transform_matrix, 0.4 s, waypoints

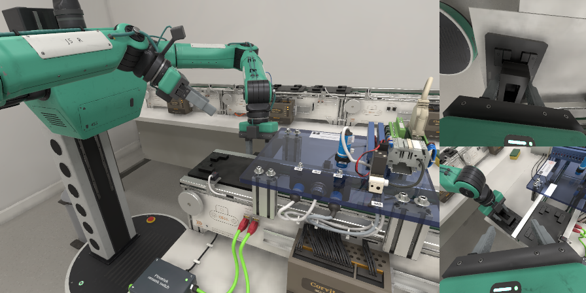R 503 -13 270, 55 49 -68, 67 -74 0, 76. L 575 138 54, 8 -22 -97, 99 -10 11, 50. Camera 821 -498 426, -47 78 -42, 87 48 -8
right matrix: 0.503 0.669 0.547 0.503 0.454 -0.744 0.491 -0.013 0.735 0.002 -0.678 0.270; gripper: 0.076
left matrix: 0.118 0.989 0.085 0.575 0.971 -0.097 -0.221 0.138 -0.210 0.108 -0.972 0.054; gripper: 0.050

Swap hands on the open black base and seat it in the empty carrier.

left matrix: 0.110 0.992 0.055 0.572 0.961 -0.093 -0.259 0.140 -0.252 0.082 -0.964 0.049; gripper: 0.040
